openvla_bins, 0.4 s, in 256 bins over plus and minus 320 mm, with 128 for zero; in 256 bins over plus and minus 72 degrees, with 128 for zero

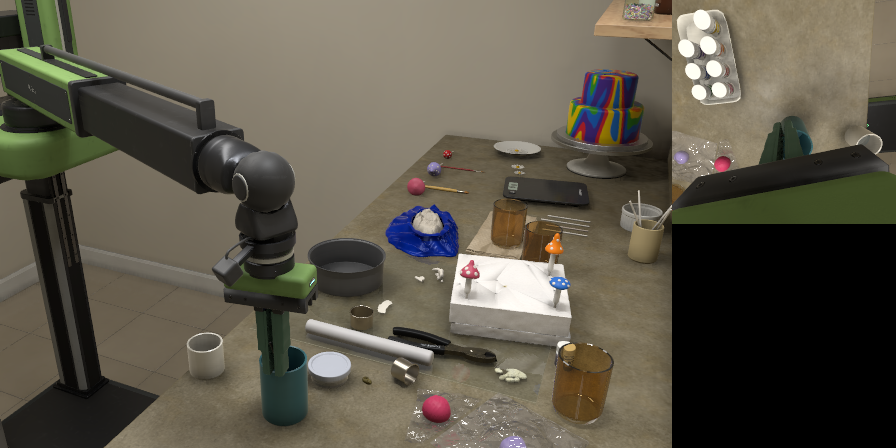R -81 187 871, 2 93 38, -95 -10 29, 6. Camera 638, 0 -92 -40

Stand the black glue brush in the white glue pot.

128 113 122 128 128 128 0
